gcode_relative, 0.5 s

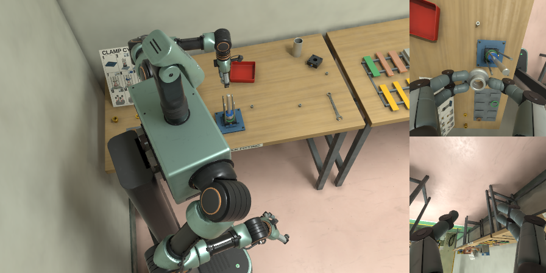R 283 -207 946, 51 12 -85, -23 97 0, 70, tips 0 -44 145, 12 43 147, -12 43 147. L 377 441 1091, 0 0 -100, -27 -96 0, 30, tips 0 25 130, 12 -22 131, -12 -22 131. Base. Camera -49 -563 2317, 15 53 -84, 91 -40 -9

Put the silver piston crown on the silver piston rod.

T1 G91 G1 X0.0 Y0.0 Z0.0 A0.0 B0.0 C0.0 S69.6
T2 G91 G1 X-11.7 Y-47.4 Z-2.8 A0.0 B0.0 C0.0 S15.2
